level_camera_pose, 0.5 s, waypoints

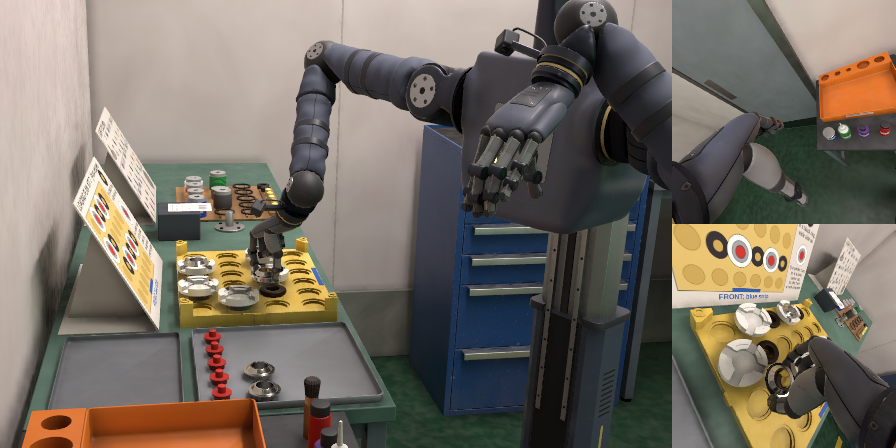R -126 611 1720, 0 100 -1, -66 1 75, 33, tips 16 14 124, 15 78 125, 6 45 62, -10 42 56, -22 42 51. L 208 252 1001, 0 100 0, 76 0 65, 96, tips 15 12 123, 21 -106 124, 4 -106 125, -13 -107 122, -28 -104 102. Base. Camera 1524, 1 28 96, 100 -3 0
R469653680500600499434501575033t500500500i500500500m500500500r500500500l500500500 L552563500500600500576500565096t500500500i500500500m500500500r500500500l500500500 B500500500

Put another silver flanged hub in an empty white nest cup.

R469653705500600500451500587018t500509499i502491499l501499501
